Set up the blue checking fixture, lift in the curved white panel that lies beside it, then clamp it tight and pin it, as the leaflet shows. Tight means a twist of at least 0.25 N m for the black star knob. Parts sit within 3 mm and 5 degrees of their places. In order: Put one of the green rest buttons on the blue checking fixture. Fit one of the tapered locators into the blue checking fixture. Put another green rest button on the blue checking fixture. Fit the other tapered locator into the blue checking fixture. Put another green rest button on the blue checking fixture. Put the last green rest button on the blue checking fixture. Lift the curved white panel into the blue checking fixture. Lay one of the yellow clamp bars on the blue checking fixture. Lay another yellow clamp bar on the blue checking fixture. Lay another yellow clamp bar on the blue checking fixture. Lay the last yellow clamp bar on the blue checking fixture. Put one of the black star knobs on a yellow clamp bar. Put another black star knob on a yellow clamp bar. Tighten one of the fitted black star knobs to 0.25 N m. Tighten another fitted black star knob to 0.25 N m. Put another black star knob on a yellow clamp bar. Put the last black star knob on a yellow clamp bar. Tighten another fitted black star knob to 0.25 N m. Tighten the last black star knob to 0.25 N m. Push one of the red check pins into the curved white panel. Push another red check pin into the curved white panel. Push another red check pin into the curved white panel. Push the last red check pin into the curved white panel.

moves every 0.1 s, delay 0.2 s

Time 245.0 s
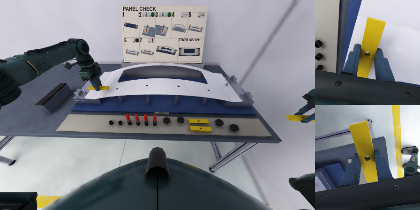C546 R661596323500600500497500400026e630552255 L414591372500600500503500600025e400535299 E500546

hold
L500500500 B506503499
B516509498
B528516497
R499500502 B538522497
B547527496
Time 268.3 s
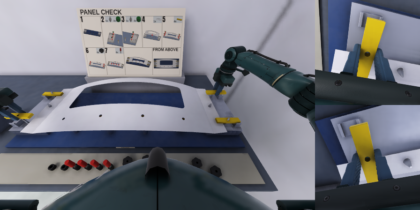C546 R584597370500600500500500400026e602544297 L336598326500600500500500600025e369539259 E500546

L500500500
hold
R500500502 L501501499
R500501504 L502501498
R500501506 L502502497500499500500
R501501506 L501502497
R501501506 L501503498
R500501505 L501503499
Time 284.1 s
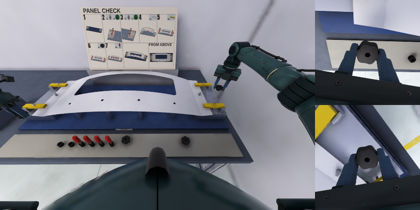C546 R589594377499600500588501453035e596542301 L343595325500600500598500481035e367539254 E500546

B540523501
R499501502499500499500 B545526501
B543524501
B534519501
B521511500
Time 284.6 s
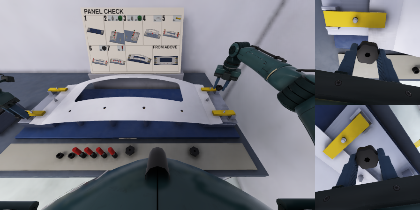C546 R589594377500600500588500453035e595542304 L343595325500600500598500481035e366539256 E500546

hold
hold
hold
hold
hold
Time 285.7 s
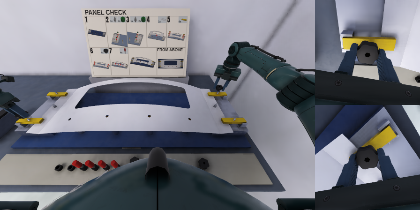C546 R589595377500600500588500453035e596542302 L343595325500600500598500481035e367539254 E500546

R501504498 L501504499
R501504498 L501504499
R502505498 L502504499
R502505498 L501504499
R500506499 L500505500
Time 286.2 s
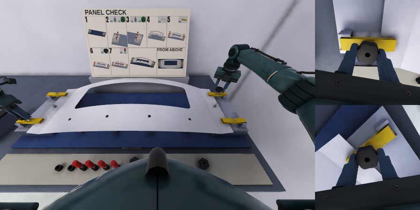C546 R590597375500600500588500453035e598544300 L344597324500600500598500481035e367539253 E500546

R499506500 L500505500
R500505500 L500504500
hold
hold
R500503500500523500500 L499503500500524500500
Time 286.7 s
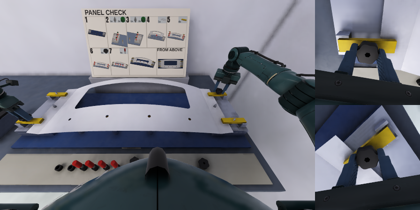C546 R590599375500600500588500453035e598545300 L344599324500600500598500481035e367540254 E500546

R500503500500546500500 L498503500501548500500
R500503499500556500500 L498503500501559500500
R500503499500557500500 L498503500501559500500
R500503499500559500500e501501499 L498503500501560500500
R500503498500559500500 L497503500501560500500
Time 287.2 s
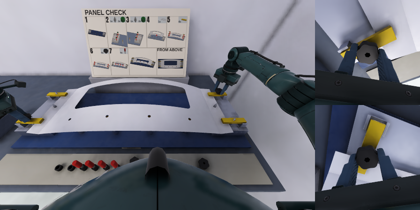C546 R590599375500600500545500411035e597545300 L344599324500600500567500426035e367540254 E500546

R500503498500558500500 L497503500501560500500
R500503497500558500500 L497503500502560500500
R499503497500558500500e504502496 L497503501502560500500e501497501
R499503497500558500500 L497503501502560500500
R499503497500558500500 L497503501502560500500
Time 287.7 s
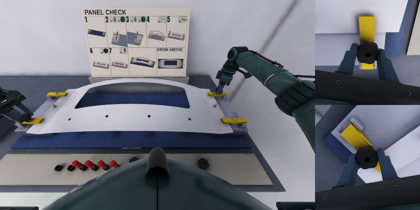C546 R590599376500600500436500423035e596546301 L344599324500600499456499410035e367540254 E500546

R498503496500558500500 L497503502502560500500
R498503496500558500500 L497503502502560499500
R497503496500557500500e504502497 L498503502502560499500
R497503496500557500500 L498503502502560499500
R497503496500557501500 L498503502502560499500
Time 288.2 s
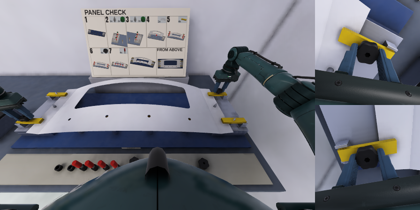C546 R590599376500600500401500516035e596546301 L344599324500600499400500497035e367540254 E500546

R496503497500558501500 L498503502502560499500
R496503497500557501500 L499503502502560499500e499498501
R496503497500558501500 L499503502502560499500
R496503498500557502500 L499503502502560499500
R496503498501558502500e503503499 L499503502501561499500
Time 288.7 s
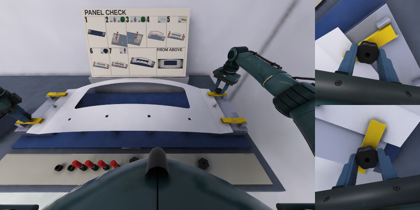C546 R591599376501600500464500593035e596548301 L344599324499600499450500586035e367540254 E500546

R496503498501558501500e504502497 L500503502501561499500
R496503499501558501500 L500503501501561499500
R496503499501557501500 L500503501501560499500
R496503499501557501500 L500503501501560499500
R497503500501554501500 L500503501501556499500
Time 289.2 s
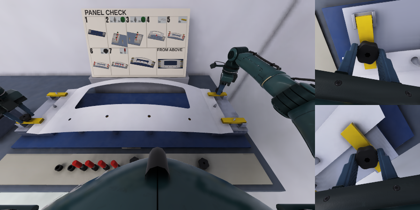C546 R591599375501600499562500578035e596548301 L344599324499600499553501585035e367540254 E500546

R497503500501535500500 L500503501501537499500
hold
hold
hold
R499500500500500500500 L499501500500500500500
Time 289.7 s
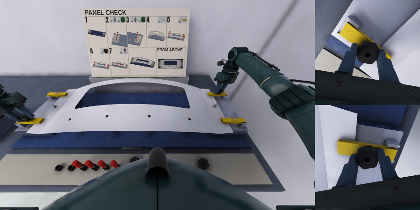C546 R591599375500600499593500538035e595549301 L344599324499600500589501546035e367540253 E500546

hold
hold
hold
R500500500 L500500500
hold
hold
hold
R500500500500500500523 L500500500500500500523
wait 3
R500500500
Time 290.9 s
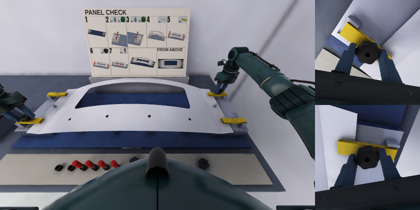C546 R591599375500600499593500538049e596549301 L344599324499600500589501546050e367540253 E500546

hold
R500500500501495500500 L500501500500495499500
R499502500501474500500 L500502500500474499500
R498503500501452500500 L500503500500453499500
R498503500500442500500 L500502500500442499500
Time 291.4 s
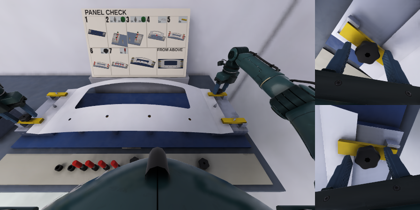C546 R591599375500600499590500544058e596550300 L344599324500600500586500552058e367541253 E500546

R500501500499441500500 L500500500500440500500
R500500500499441500500 L500500500499440500500
R500499500500440500500e502496501 L500500500499440500500
R500500500500440500500 L500500501500441500500
R500500500500440500500 L500500500500440500500
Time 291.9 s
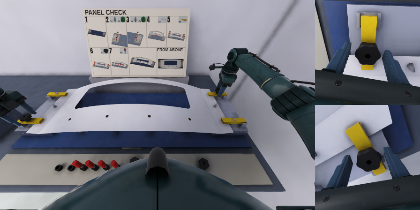C546 R590600375500600500517500598058e596550300 L344600324500600500508500600058e367541253 E500546

R500500500499440500500 L500500500499440499500
R500500500499440500500e500495500 L500500500499440499500
R499500500500440500500 L500500500500440500500
R500500500500440500500 L499500500500440500500e499497499
R500500500500440500500 L499500500499440499500
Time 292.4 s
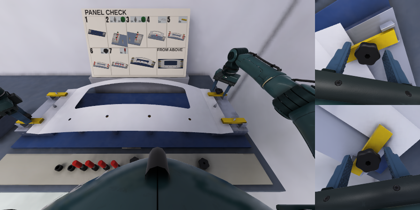C546 R590600375500600500421500561058e597548300 L344600324500600500416500554058e367542253 E500546

R500500500500440500500 L500500501499440499500
R500500500500441499500 L501501500499441500500
R500500500499440499500 L500500499500440500500
R500500500499439499500e499495502 L500500500500440500500
R500500500500440500500 L500500500500440499500
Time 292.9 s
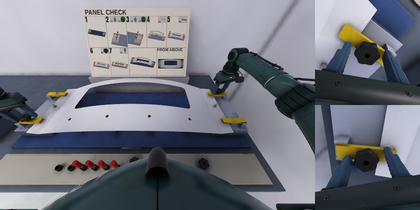C546 R590600375500600500414500448058e597547300 L344600324500600500419500441058e367541253 E500546

R501500500500440500500 L500500500499440499500
R500500500500440500500 L499500500499440499500
R500500500500440500500 L500500501499440500500e500497501
R500500500500440500500 L500500500500439500500
R500500500500440499500 L500499500500440500500
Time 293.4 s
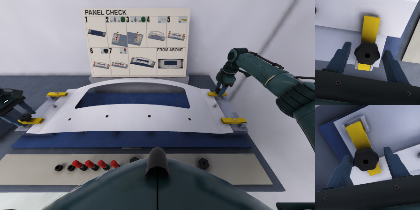C546 R590600375500600500495500400058e598546300 L344600324501600500504500400058e367542254 E500546

R500500500500446499500 L500501500499446500500
R500500500499467500500 L500501500500467500500
R500500500499488500460 L500500500500488500460
R499499500500498500460 L500499500500498500460
R500500500501500500460 L500500501500500500460
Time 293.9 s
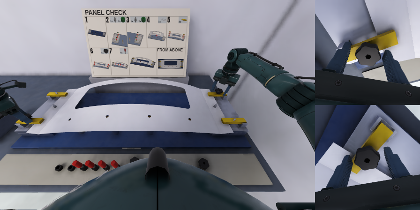C546 R590600375500600499579500438057e597546300 L344600324500600500584500446058e367541253 E500546

R501500500500501500460 L500500500500501500460
R500500500500501500464 L499500500500501500462
hold
R500500500500502500500 L499500500501502500500
R500500500500509500500e501497500 L499500500501509500500
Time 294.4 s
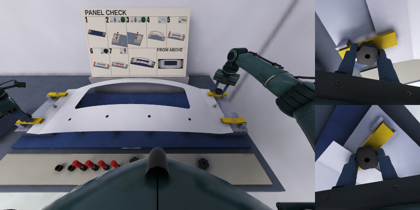C546 R590600375500600500579500439035e598546300 L344600324500600500584500445035e367541254 E500546

R500501500500516500500 L499500500500516500500
R500501500500520500500 L499500501500519500500
R500501500500520500500 L499500500501520500500
R500501500500520500500 L499500500501521500500
R501501500500524500500 L499500500501524500500
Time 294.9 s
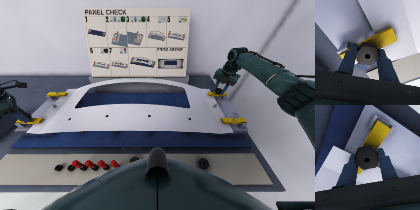C546 R590600375500600500563500422035e598546300 L344600324500600500570499428035e367541254 E500546

R501501500500538500500 L499500500501538500500
R501501499501552500500 L499500500501552500500e499496500
R501501499501559500500 L498500500501559500500
R501501498501556500500e503501499 L498500500502557500500
R501501498501542500500 L498500500502543500500
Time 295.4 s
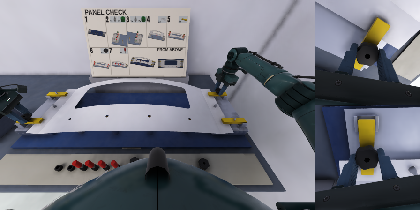C546 R590600375500600500500500400035e597546300 L344600324500600499509499400035e367541254 E500546

R501501497501529500500 L498500500502529500500
R501501497501522500500 L499500500502522500500
R501501496500521500500 L499500501502520500500
R501501496500520500500 L499500501502520500500
R500501496500524500500 L499500500502524499500
